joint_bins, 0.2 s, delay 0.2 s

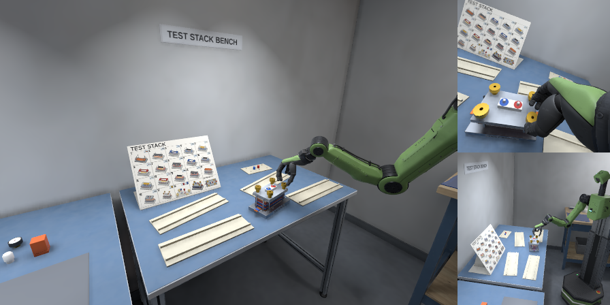R joints 18 16 99 -80 47, 586 -282 130, 18 18 -97, 74 -67 1, 36, tips 15 21 124, 24 72 126, 7 72 125, -10 40 66. Torso joints 790. Base. Camera 539 613 559, 32 -89 -32, -94 -34 1

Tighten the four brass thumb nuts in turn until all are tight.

135 118 121 132 76 94 128 128 128 128 128 128 128 128 128 128 128 128 128 128 128 128
